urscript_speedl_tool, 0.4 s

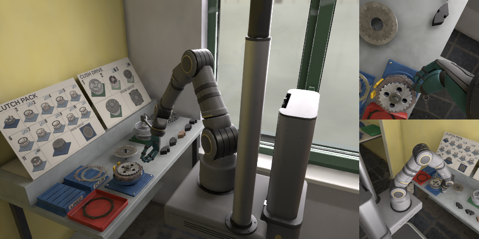R -164 660 1033, -64 53 -56, 40 85 35, 7, tips 12 30 104, 19 50 106, 6 50 106. Base. Camera 744, -1 42 91, 100 2 0

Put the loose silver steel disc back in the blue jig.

speedl(in_tool([0.002, -0.015, -0.013, -0.37, 0.00, 0.00]), a=5)
rq_move(226)
set_thumb([0.000, -0.004, 0.003])
set_index([0.003, 0.001, 0.000])
set_middle([0.000, 0.000, 0.000])
set_base([0.000, 0.000, 0.000])
